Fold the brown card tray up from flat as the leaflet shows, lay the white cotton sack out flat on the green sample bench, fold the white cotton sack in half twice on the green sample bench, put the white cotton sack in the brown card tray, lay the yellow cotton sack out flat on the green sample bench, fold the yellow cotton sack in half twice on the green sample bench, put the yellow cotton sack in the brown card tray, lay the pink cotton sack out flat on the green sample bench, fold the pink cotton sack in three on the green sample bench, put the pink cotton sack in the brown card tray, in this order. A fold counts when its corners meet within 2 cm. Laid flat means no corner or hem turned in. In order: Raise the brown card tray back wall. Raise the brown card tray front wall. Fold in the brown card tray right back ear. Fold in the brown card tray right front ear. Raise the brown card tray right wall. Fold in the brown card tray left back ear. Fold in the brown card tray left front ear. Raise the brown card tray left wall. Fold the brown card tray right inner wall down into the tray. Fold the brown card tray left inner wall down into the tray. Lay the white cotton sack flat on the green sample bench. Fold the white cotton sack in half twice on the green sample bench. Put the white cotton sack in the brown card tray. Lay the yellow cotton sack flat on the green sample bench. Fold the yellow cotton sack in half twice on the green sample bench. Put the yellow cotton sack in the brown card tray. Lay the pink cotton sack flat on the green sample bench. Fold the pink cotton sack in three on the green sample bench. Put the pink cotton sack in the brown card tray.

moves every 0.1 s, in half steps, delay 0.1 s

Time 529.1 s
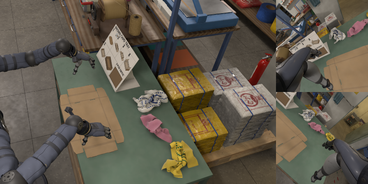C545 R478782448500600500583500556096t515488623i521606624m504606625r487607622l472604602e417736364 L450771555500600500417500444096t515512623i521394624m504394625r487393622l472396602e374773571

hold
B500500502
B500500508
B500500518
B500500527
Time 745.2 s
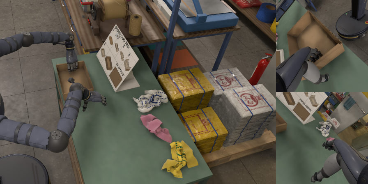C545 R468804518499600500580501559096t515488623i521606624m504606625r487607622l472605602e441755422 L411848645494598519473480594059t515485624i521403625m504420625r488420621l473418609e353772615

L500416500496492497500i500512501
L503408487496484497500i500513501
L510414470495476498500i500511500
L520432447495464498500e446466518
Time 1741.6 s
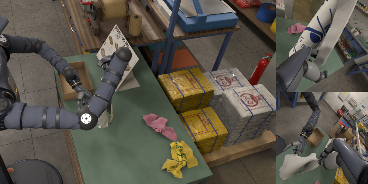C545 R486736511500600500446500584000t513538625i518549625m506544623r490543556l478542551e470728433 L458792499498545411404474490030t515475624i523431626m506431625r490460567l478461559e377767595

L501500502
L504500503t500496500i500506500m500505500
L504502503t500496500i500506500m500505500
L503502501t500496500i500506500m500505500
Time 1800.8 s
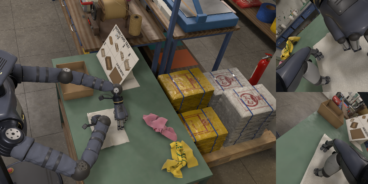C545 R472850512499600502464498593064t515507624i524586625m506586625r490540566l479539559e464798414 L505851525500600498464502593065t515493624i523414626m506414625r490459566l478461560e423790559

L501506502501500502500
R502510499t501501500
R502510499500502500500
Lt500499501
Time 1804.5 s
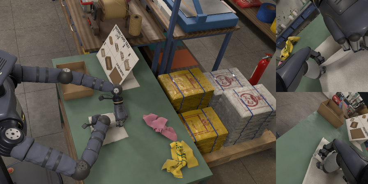C545 R472850512500600501465498593011t514528625i524557625m507550626r490540566l479539559e464798414 L505851525500600498464502593003t515461622i523443624m506443624r490457556l478458551e423790558

R503512496t502517495i498489497m499492495r500500497l501500497 Lt501489496i499505499m500506498r500500501
R503512496498500501500t503525492i497487495m499488493r500500497 Lt502485494i499508498m500508497
R503508496t503525491i497488495r500500497l501501497 L502506504t502484494r499500500
R502504499r500500497 L502502504m499508497
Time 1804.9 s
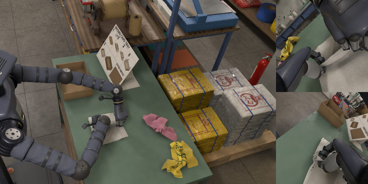C545 R472851512499600501464499593002t512533623i523550624m504548625r490540563l479539557e464798414 L505851524500600498464502593000t516460622i523445624m506445624r490457556l478458551e423790558

R502488499t506521493r500500497l500500498 L502486504i498508497
R502464499r500500497l500500498 L502464504t502484493m499509496
R502452499l500500498 L501450502i498509497
R497456499t506521492m503489494r500501497l500501498 L498454501t502483493
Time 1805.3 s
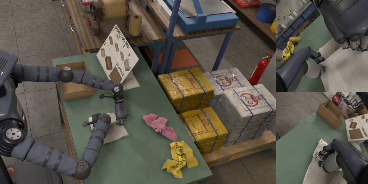C545 R472846512499600501464499593000t511534623i523550624m502548625r490540559l479540554e465797414 L505846525500600499464501593000t516459622i523444624m506445624r489457556l478458551e423788560

R497472499l500501498 L497472499
R500488500 L500488500m500509496
Rr499501499l500501499
hold
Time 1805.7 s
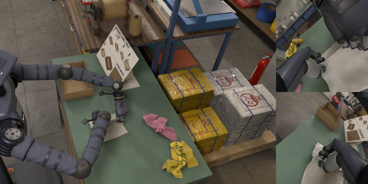C545 R472841512499600501464499593000t512534623i523550624m504548625r490541557l478541551e465794413 L505841525500600499464501593000t516460622i523444625m506445624r489457556l478458551e423785562

Rm500488493r499502499 Li498509497
hold
Rt505522492i498490496
L499502498t502482493i499510496m499509496
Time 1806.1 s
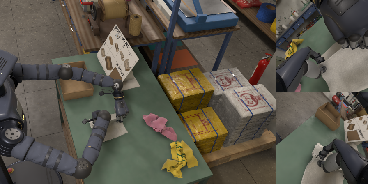C545 R472841512499600501464499593001t513533623i523549624m508548625r490543556l478541551e465794414 L505841525500600499464501593000t516460623i523445625m507445624r489457556l478458551e423785562

hold
Rt504523492 L498500501
Ri496490496 Lm499510495
Lt502481492
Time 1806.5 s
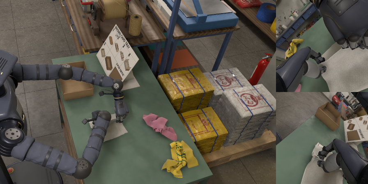C545 R472841512499600501464499593000t513533624i524549625m508549626r490543556l478541551e465794414 L505841525500600499464501593000t516460623i524445625m507445625r489457556l478458551e422785562

Li497510496
Rt504524492
Ri498489496
hold
Rt504524491
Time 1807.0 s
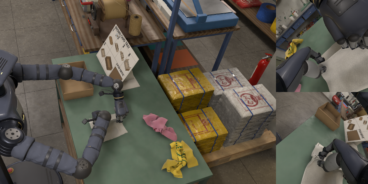C545 R472841512499600501464499593000t513533624i524548625m508549626r490543556l478541551e465794414 L505841525500600499464501593000t516460623i523445625m507445625r489457556l478458551e422785562

Rt504525491i496489495m496487493
L500498500
R495490498500498500500i495491496 L493488499
R488476495500496500500 L486474498500496500500
R480458492500494500500 L478458500499494498500
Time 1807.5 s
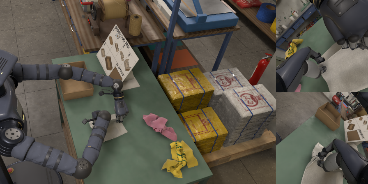C545 R472840512499600501464499593000t514533624i526547625m508549626r490543556l478541551e465794413 L504840525500600499464501593000t516460623i523445625m507445625r489457556l478458551e422785564

R474448489500494500500 L470446499499494498500e479468556
R471442488500492500500i495489495e505470488 L468440498500494500500e476466550
R473442487501492502500 L469442496500492500500e479470542
R479454490501494502500 L476452497500494500500e479474533
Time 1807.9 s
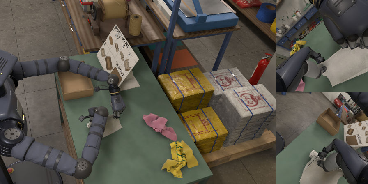C545 R467829510499600501459499591000t514533624i525548625m508549626r490543556l478541551e466789411 L499829524501600499460501591000t516460623i523445625m507445625r489457556l478458551e417779575

R485468492498496501500 L482466500500496500500e485478523
R491482496498496501500 L489480501
hold
hold
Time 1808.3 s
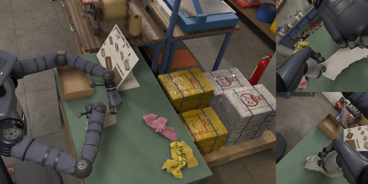C545 R463822508499600501456499590000t514533624i524548625m508549626r490543556l478541551e467786410 L494821524501600499456502590000t516460623i523445625m507445625r489457556l478458551e414775580

hold
hold
hold
R491492491503494501500 L488492495501494502500
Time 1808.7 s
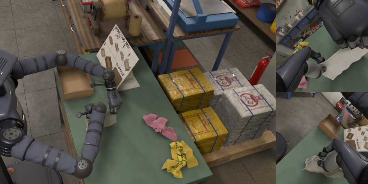C545 R463822508499600501456499590000t514533624i524548625m508549626r490543556l478541551e467786410 L494821524501600499456502590000t516460623i523445625m507445625r489457556l478458551e414775580

R483484480504488503500 L475484490502486504500
R474474466505482504500 L459474485504480503500
R467466456507476505500 L446468483506474504500
R463464454507472505500 L443464480507472505500
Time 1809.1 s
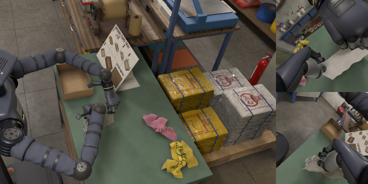C545 R460819504496600503449496586000t514533624i524548625m508549626r490543556l478541551e466786407 L489818522499600500448499586000t516460623i523445625m507445625r489457556l478458551e412772584

R463464454505472506500 L443464480507472505500
R465468453505472506500 L443468477507472505500e480446514
R466474450505472506500 L444474474506474508500e488448504
R465484448506476508500 L445484467505476511500e495458496
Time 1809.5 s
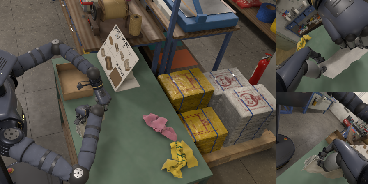C545 R452811494492599507432489573000t514533624i524548625m508549626r490543556l478541551e464785400 L477811518496600505432493573000t516460623i523445625m507445625r489457556l478458551e406761590

R468492447505478511500 L444492461505478511500
R470498446504478512500 L445496458507478510500
R468498447505478511500e481502463 L447498457507478510500
R468498447505478511500e479500459 L447498457505478511500
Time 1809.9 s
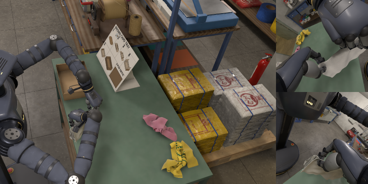C545 R444809483484598510421481559000t514533625i524548625m508549626r490543556l478541551e460787392 L464808510488599509421485559000t516460623i523445625m507445625r489457556l478458551e406753588

R467498445504478512500 L445498458505478511500
R468498447504478512500 L445498458505478511500
R468498447505478511500 L445498458505478511500
R468498447505478511500 L445498458505478511500e515468463
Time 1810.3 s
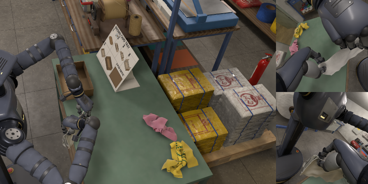C545 R438808472476596511415474546000t514533625i524548625m508549626r490543556l478541551e456787384 L453808503480597510414478546000t516460623i523445625m507445625r489457556l478458551e409747582

R469498448505480511500 L448498459505480509500e515468459
R476498456505484509500 L457498468504484507500
R482498469501488506500 L469500478504488507500
R490500485499492503500 L486500489
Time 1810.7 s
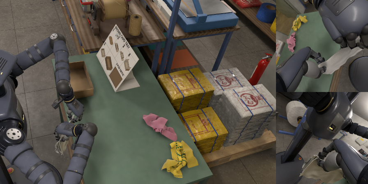C545 R430807460466594511412465530000t514533625i524548625m508549626r490543556l478541551e450787377 L441808493471595510410470530000t516460623i523445625m507445625r489457556l478458551e412740574

hold
hold
hold
L498500501
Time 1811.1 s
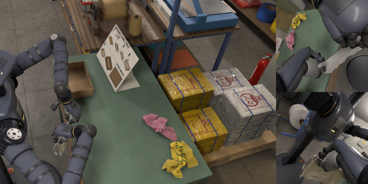C545 R429807458465593510411464527000t514533625i524548625m508549626r490543556l478541551e450787376 L439808492469595510410468528000t516460623i523445625m507445625r489457556l478458551e413740572

B500500502
B500500510
B500500523
R499500503 B500500537
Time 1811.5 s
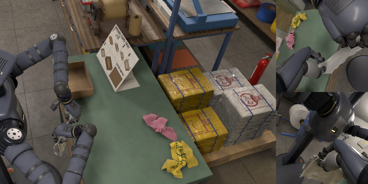C545 R429807459465593509411464526000t514533625i524548625m508549626r490543556l478541551e451787378 L438808492469595510409468527000t516460623i523445625m507445625r489457556l478458551e412740573

L500500504500498500500 B500500548
B500500557
L499498503 B500500565
B500500571
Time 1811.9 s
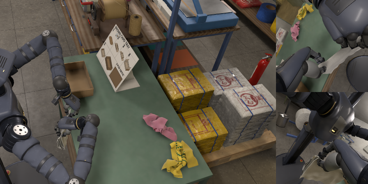C545 R430807470464593504408464514000t514533625i524548625m508549626r490543556l478541551e463787392 L435808504468595505406467513000t516460623i523445625m507445625r489457556l478458551e398740580

B500500574
R499498503 B500500576
L498500501 B500500575
L498500501 B500500572
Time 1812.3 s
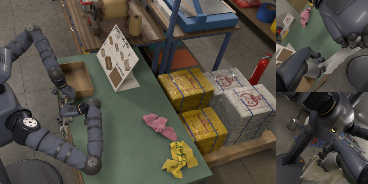C545 R430807485464593497407464496000t515533625i524548625m508549626r490543556l478541551e479787419 L428808520467595499406467495000t516460623i523445625m507445625r489457556l478458551e373740588

R499500498 B500500567
B500500560
B500500550
R501500497 B500500539
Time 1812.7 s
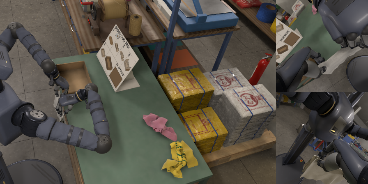C545 R425807504465593489410464475000t515533625i524548625m508549626r490543556l478541551e487787447 L415808537469595491409468473000t516460623i523445625m507445625r489457556l478458551e350740590

L501500497 B500500527
B500500514
R503500496
L502500499
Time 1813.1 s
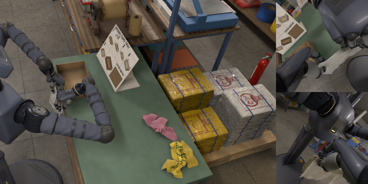C545 R422807510467593486413464467000t515533625i524548625m508549626r490543556l478541551e489787459 L409808542470595489412468465000t516460623i523445625m507445625r489457556l478458551e339740590

hold
hold
hold
hold
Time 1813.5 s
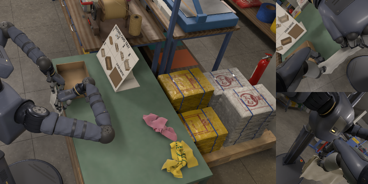C545 R422807509467593486413464467000t515533625i524548625m508549626r490543556l478541551e489787458 L409808542469595489412468465000t516460623i523445625m507445625r489457556l478458551e340740589

hold
hold
hold
hold
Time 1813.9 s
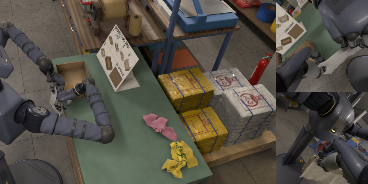C545 R422807509467593486413464467000t515533625i524548625m508549626r490543556l478541551e489787458 L409808542469595489412468466000t516460623i523445625m507445625r489457556l478458551e340740589

hold
hold
hold
hold
R500514500498500505500 L500514500497500504500
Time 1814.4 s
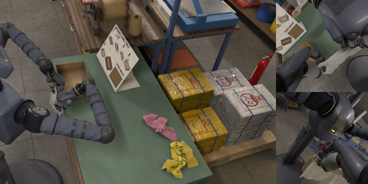C545 R422807509467593486413464467000t515533625i524548625m508549626r490543556l478541551e489787458 L409808542469595489412468466000t516460623i523445625m507445625r489457556l478458551e340740589

R500532500496500509500 L501532502496500509500
R503552501496500513500 L503550501496500513500
R503564501496500518500 L505562502493500517500
R502570499494500519500 L505568502491502518500
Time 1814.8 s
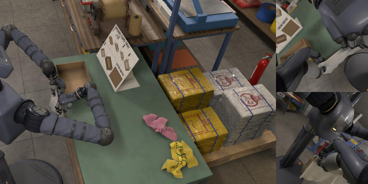C545 R422816510459590483416456468000t515533625i524548625m508549626r490543556l478541551e488791457 L409816542462592486415460467000t516460623i523445625m507445625r489457556l478458551e343744590

R503568501493500517500 L504568503493502517500
R508562503493500517500 L507560505494500514500e529534494
R516552505496500513500 L517552507495500512500
R530538510497500508500 L531538511497500508500
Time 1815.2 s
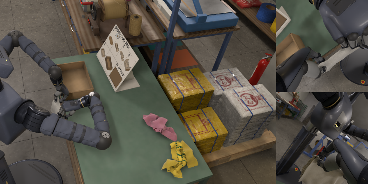C545 R423829510447582479423443471000t515533625i524548625m508549626r490543556l478541551e486798456 L411829543451585481420448470000t516460623i523445625m507445625r489457556l478458551e349753589

R539528514e500502509 L539526516498500505500
R542522517499500503500 L542520517
R545520518 L543520518500500500500
R544520516498500501500 L543520518500500500500e529532485
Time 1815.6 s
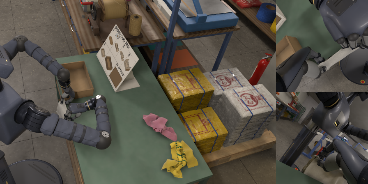C545 R430835512444580478425440471000t515533625i524548625m508549626r490543556l478541551e485800458 L418835545448583480423444471000t516460623i523445625m507445625r489457556l478458551e356759587

R542520517 L545520518e525544487
R543520518500500500500e497504513 L543520518500500500500e524552486
R545520518e497502511 L543520518e523552484
R544518516 L544518516500500500500e523548479
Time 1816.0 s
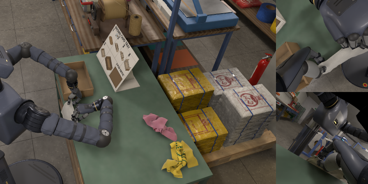C545 R441840517443579478426439472000t515533625i524548625m508549626r490543556l478541551e485802461 L429840550447582480423443471000t516460623i523445625m507445625r489457556l478458551e362768584

R544518516 L542518517e524546477
R542518517 L542518517e523542475
R540516518 L542516517e524538472
R539510516 L540510518e523530470
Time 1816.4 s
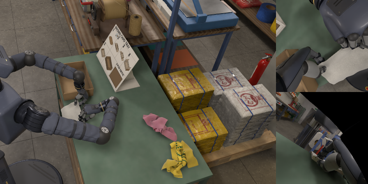C545 R451844520443579478426439472000t515533625i524548625m508549626r490543556l478541551e484803467 L438844553447582480423443471000t516460623i523445625m507445625r489457556l478458551e367778578

R539510514e502488526 L538510517501500497500e525526469
R537510515501500497500e506474530 L537510515e527516468
R539508514e508464534 L539508514503500496500
R537506515503500492500e506466529 L537506515504500494500
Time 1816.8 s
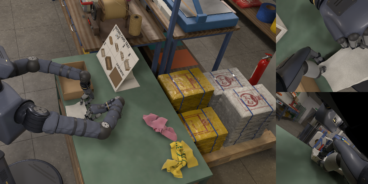C545 R458846523444580478425440472000t515533625i524548625m508549626r490543556l478541551e484801473 L446846556447582480423443471000t516460623i523445625m507445625r489457556l478458551e373784571

R534504514504500487500e504474516 L534506514505500488500
R531502511507500483500 L531502511506500481500
R528500511508500480500 L526500511509500478500
R522498509508500480500 L521498510508500480500
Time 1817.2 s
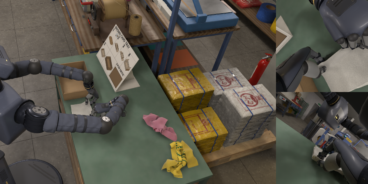C545 R467847527452586482420449470000t515533625i524548625m508549626r490543556l478541551e485795477 L455847559456588483417453469000t516459623i523445625m507445625r489457556l478458551e376784567

R516498505505500484500 L516498505506500486500
R508500503 L508500503
R503500501
hold
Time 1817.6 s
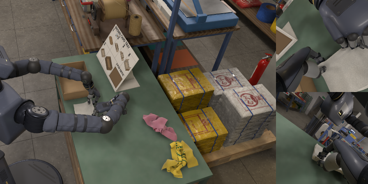C545 R471847528460590484416457468000t515533625i524548625m508549626r490543556l478541551e486793477 L458847560464592487414461467000t516459623i523445625m507445625r489457556l478458551e375784569

hold
hold
hold
L499500503
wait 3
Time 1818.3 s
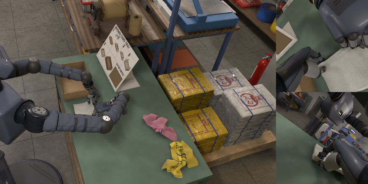C545 R471847528460590484416457468000t515533625i524548625m508548626r490543556l478541551e486793477 L458847561464592486414461467000t516459623i523445625m507445625r489457556l478458551e375784569

R499500498502500499500t503522492i497492496m497491494 Lt501485494i499508497m498507496
Rt501508497i500505500m498504498r500499502l500499501 L498498501501500497500t500499498i500497499m499497499r500500502l500500502
R500498500501500497500t501492500i502519501m500519500r500498507l501498506 Lt499515501i500485500m500485500r501502507l501503505
Rt501485500i501524501m500521500r500498509l501498508 L498498501501500497500t499521502i500482501m500481501r501502505l501504506
R500498500501500497500t500482501i500521500m499521500 Lt499520502i500485501m500484501r500501503l501502506
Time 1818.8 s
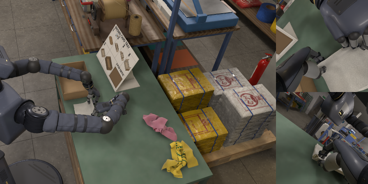C545 R470847528460591485415458468002t514535624i524552625m507552625r490542557l478541552e486793476 L458847561465593487413462467002t516460622i524442625m506443624r490458557l478458552e374784570

R500496500503500496500t500491500i499510499m499511499r500499503 L499496498501500497500m500493500r500500502
R500488500504500494500i499503499r500500501l500500501 L500488500502500495500t500503500i500498500
R497476499503500489500m500501500 L498476501503500489500r500500502
R496450493505500484500m500499500 L495450503506500481500r500500502
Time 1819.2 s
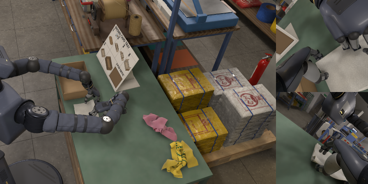C545 R471846528464592486414461467041t515519624i524574625m506575625r490540565l479539559e487792475 L458846561467594488412465467041t515481624i524425626m506426625r490459563l479461559e373784572

R495428482509500478500 L488430504509500478500r500500502
R493424459509500478500e516450429 L471426510509500478500
R489432438507500483500e511452416 L456432516506500481500r500501501
R490448440505500488500 L459448516504500487500
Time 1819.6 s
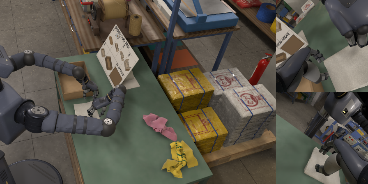C545 R470833524478597491409476465041t515519624i524575625m506574625r490540566l478539559e490783464 L456834562482598493408481465040t515481624i524425626m506426625r490459565l479461559e364778581

R492464457503500492500 L471466513503500492500
R497482477 L487482509e480484513
R501496493500500500500e499498489 L496494505500500500500
hold
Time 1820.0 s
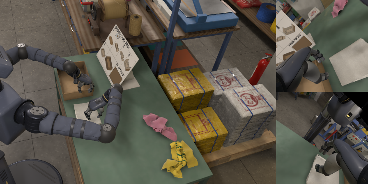C545 R469825514485599494408484465041t515519624i524575625m506574625r490540566l478539559e490777452 L449825565490599496407489465040t515481624i524425626m506426625r490460566l479461559e355774588

hold
hold
hold
R498500501
